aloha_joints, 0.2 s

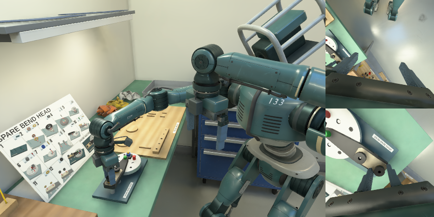R joints 86 22 -82 47 -97 91 -159, 626 -215 85, 1 1 -100, -7 100 1, 36. L joints 128 20 -97 88 -55 97 -112, 414 46 328, 0 0 -100, 0 100 0, 110. Torso joints 331. Base. Camera 779 442 662, -46 -78 -43, -85 53 -4
[2.229, 0.345, -1.700, 1.532, -0.957, 1.696, -1.955, 1.00, 1.493, 0.381, -1.429, 0.829, -1.697, 1.594, -2.769, 0.33, 0.331, 0.000, 0.000, 0.000]

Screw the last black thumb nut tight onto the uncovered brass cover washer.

[2.229, 0.344, -1.700, 1.531, -0.957, 1.696, -1.954, 1.00, 1.493, 0.384, -1.429, 0.829, -1.692, 1.592, -2.845, 0.33, 0.331, 0.000, 0.000, 0.000]
